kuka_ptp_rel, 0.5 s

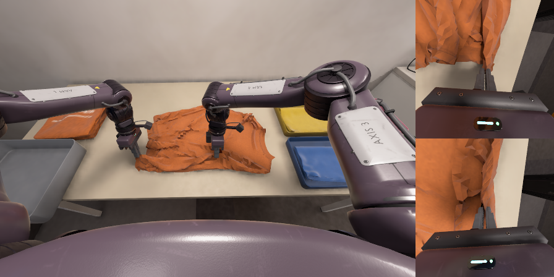R joints 94 8 -118 76 -71 26 67, 448 -47 69, -30 0 -95, -95 0 30, 5. L joints 98 44 -125 83 -75 20 35, 450 307 72, -30 0 -95, -95 0 30, 2. Torso joints 750. Base. Head 0 55. Camera 128 -13 653, 57 1 -82, 0 -100 -1

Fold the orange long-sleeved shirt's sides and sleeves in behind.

R: PTP_REL {A1 -4.48, A2 -10.57, A3 -8.31, A4 -21.23, A5 -2.70, A6 13.93, A7 -11.72}
R: GRIP(6.3)
L: PTP_REL {A1 -7.20, A2 -13.77, A3 -3.87, A4 -21.98, A5 -2.96, A6 11.12, A7 -9.43}
L: GRIP(4.4)
SET_torso({t1 2.6})
